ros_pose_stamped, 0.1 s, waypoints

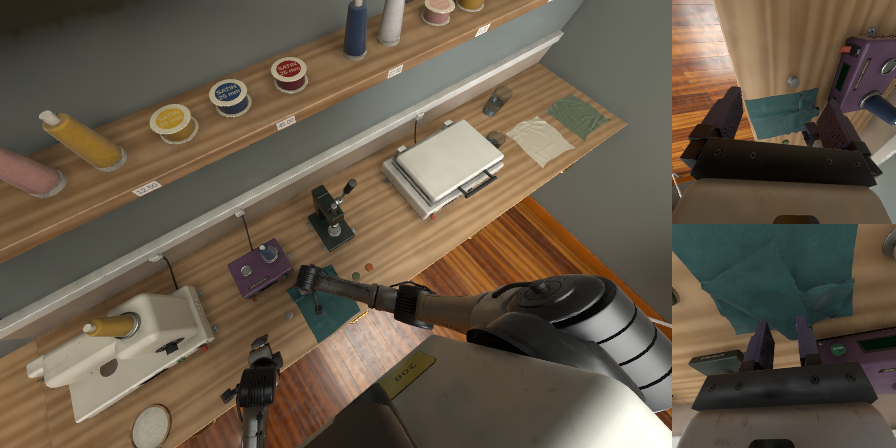R 337 -11 106, 0 0 -100, 9 100 0, 30. L 218 211 237, 25 4 -97, 95 -20 24, 93. Base. Head -34 69. Camera 206 -31 1012, 30 -20 -93, -56 -83 0
right_pose: {position: {x: 0.3372, y: -0.0108, z: 0.1064}, orientation: {x: 0.045, y: 0.999, z: 0.002, w: 0.002}}
right_gripper: {position: 0.0296}
left_pose: {position: {x: 0.2178, y: 0.2111, z: 0.2373}, orientation: {x: 0.767, y: 0.629, z: 0.113, w: 0.064}}
left_gripper: {position: 0.0933}
base: {forward: 0.0000, left: 0.0000, turn_left: 0.000}
head: {pan: -0.595, tilt: 1.200}

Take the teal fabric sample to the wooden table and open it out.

right_pose: {position: {x: 0.3042, y: -0.0292, z: 0.1140}, orientation: {x: 0.192, y: 0.981, z: -0.002, w: 0.000}}
left_pose: {position: {x: 0.2105, y: 0.1839, z: 0.2095}, orientation: {x: 0.769, y: 0.624, z: 0.119, w: 0.067}}
left_gripper: {position: 0.0760}
base: {forward: -0.0001, left: -0.0002, turn_left: 0.000}
